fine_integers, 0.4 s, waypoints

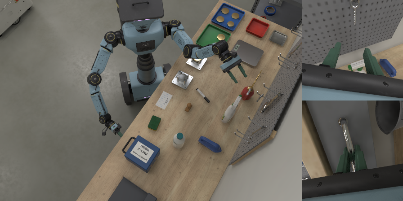R 706 -291 796, 83 54 -16, -12 -11 -99, 11. L 659 449 1334, 86 37 -34, 30 -92 -24, 51. Camera 1256 -148 2656, -40 5 -92, 20 98 -3
70618,-29082,79597,-15894,8361,-7437,1127,65905,44945,133375,-23040,-1667,-15267,5051

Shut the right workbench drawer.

72590,-26967,79404,-15955,8372,-7490,734,66030,44964,133299,-23049,-1664,-15259,5051
